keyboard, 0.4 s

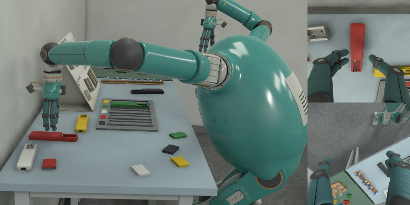R 284 307 1999, 0 100 0, -42 0 -91, 126, tips 0 -75 146, 12 74 147, -12 74 147. L -309 482 1288, 0 100 0, 0 0 100, 48, tips 0 33 146, 12 -32 147, -12 -32 147. Base. Camera 537, 2 29 96, 100 -6 0

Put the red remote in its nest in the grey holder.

L> a2 f19 s5
